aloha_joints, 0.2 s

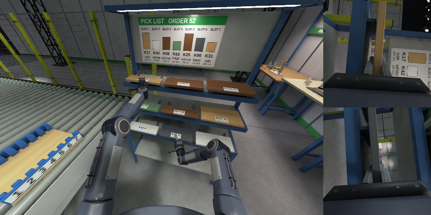R joints 19 93 12 75 -30 -70 -114, 683 -122 35, 98 18 0, 1 -1 100, 18. L joints -9 70 8 25 62 -22 1, 903 160 475, 99 16 -1, 1 0 100, 18. Torso joints 528. Base. Head 0 37. Camera 63 0 836, 79 0 -61, 0 -100 0
[-0.154, 1.226, 0.133, 0.438, 1.083, -0.391, 0.019, 0.16, 0.332, 1.618, 0.204, 1.313, -0.522, -1.225, -1.982, 0.16, 0.528, 0.000, 0.000, 0.000, 0.001, 0.649]

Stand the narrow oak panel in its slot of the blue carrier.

[-0.155, 1.216, 0.128, 0.454, 1.064, -0.394, 0.046, 0.00, 0.332, 1.619, 0.203, 1.312, -0.526, -1.233, -1.983, 0.00, 0.529, 0.000, 0.000, 0.000, 0.002, 0.649]
